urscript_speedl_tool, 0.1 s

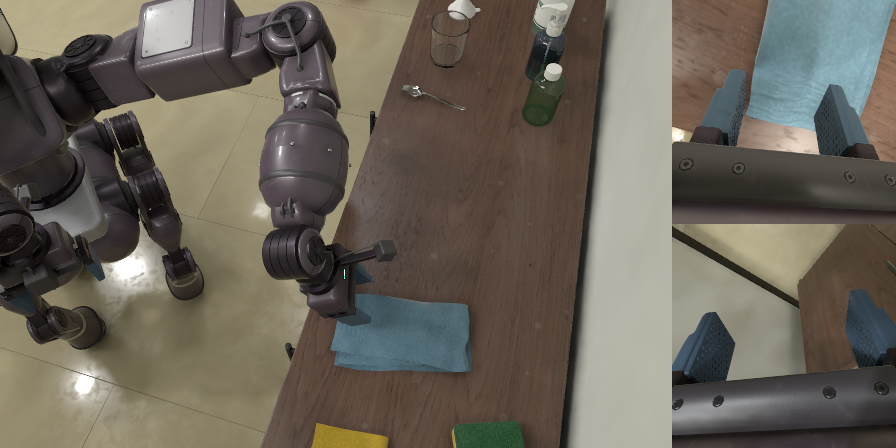R -437 736 358, 0 100 0, 89 0 46, 94. L -6 833 366, 49 87 -1, -5 1 -100, 59. Camera 1691, -4 85 52, 100 5 0

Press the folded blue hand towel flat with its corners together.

speedl(in_tool([0.000, 0.001, 0.000, 0.00, 0.00, 0.00]), a=5) # right
rq_move(0) # right
speedl(in_tool([0.002, -0.004, 0.012, 0.03, -0.03, -0.09]), a=5) # left
rq_move(96) # left
